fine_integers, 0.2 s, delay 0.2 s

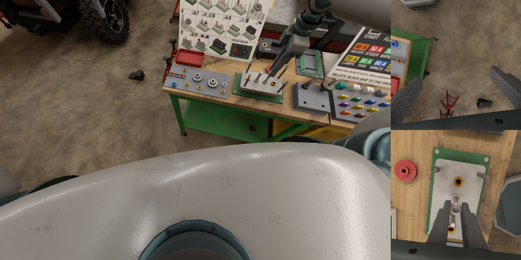R 488 -421 109, 0 0 -100, -92 40 0, 19. L 657 267 294, 0 0 -100, 0 100 0, 128. Head -10 69. Camera 110 -11 548, 35 -6 -93, -17 -98 0
48762,-42068,10877,17156,-26313,-70,1895,65701,26698,29430,9,-31396,-27,12800,-1756,12012

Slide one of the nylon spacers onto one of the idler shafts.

48778,-42131,10077,17165,-26334,-47,0,65707,26710,29420,9,-31405,-16,12800,-1762,12007
